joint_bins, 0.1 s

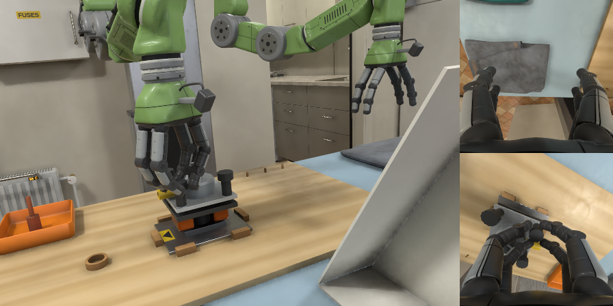R joints -2 17 51 30 138 122 -154, 609 -175 117, 0 0 -100, 41 -91 0, 10, tips 19 -13 147, 18 13 147, -18 13 147, -18 -13 146. L joints 25 -8 67 52 122 146 -174, 478 386 153, 0 0 -100, 0 -100 0, 126, tips 18 74 147, 18 -74 147, -18 -74 147, -18 74 147. Torso joints 812. Base. Camera 1091 -290 280, -89 38 -25, 41 91 -9

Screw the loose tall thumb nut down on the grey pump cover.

128 128 128 127 128 128 122 21 128 128 128 128 128 128 128 128 128 128 128 128 128 128 128 128 128 128 128 255 128 128 128 128 128 128 128 128 128 128 128 128 128 128 128 128
